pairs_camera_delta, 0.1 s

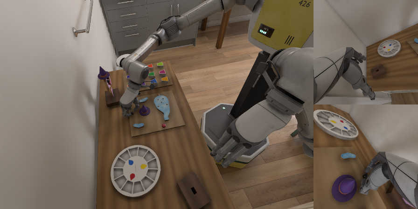R -130 44 848, 7 63 77, -68 59 -43, 12, tips 16 31 122, 18 71 124, 7 47 80, -11 43 72. L 208 105 431, 7 63 77, 85 -44 29, 104, tips 9 10 133, 25 -112 135, 6 -113 135, -11 -113 131. Camera 689, -7 -63 -77

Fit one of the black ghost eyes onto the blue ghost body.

R: position x=+0 y=+1 z=+1 grip=+1 thumb thumb_x=+0 thumb_y=+0 thumb_z=+0 index index_x=+0 index_y=-1 index_z=+0 middle middle_x=+0 middle_y=+0 middle_z=+0 ring ring_x=+0 ring_y=+0 ring_z=+0 | L: position x=+0 y=+0 z=+0 rotation rx=+0.0 ry=+0.0 rz=+0.0
